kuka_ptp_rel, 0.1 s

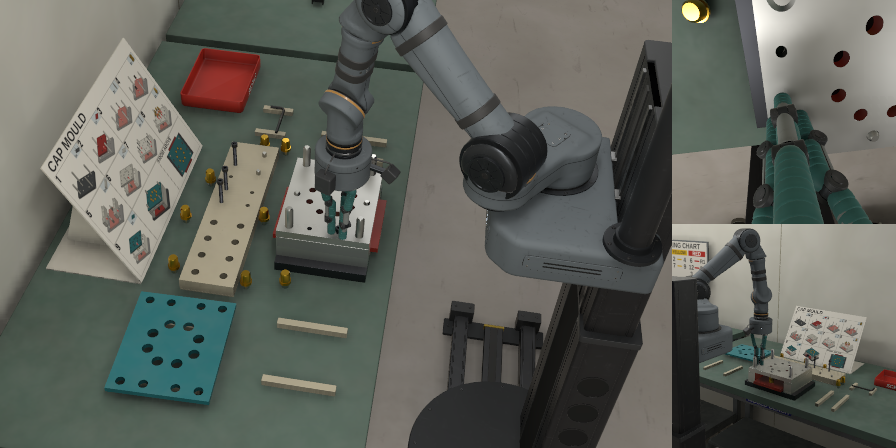R joints -52 79 42 129 -4 10 -66, 415 -7 101, 0 -1 -100, 62 -79 0, 13. Torso joints 872. Base. Camera 275 1214 1304, 9 -71 -70, -99 -16 4

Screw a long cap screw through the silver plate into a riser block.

PTP_REL {A1 -0.86, A2 0.96, A3 0.16, A4 -0.58, A5 -0.25, A6 0.57, A7 11.23}
GRIP(10.8)
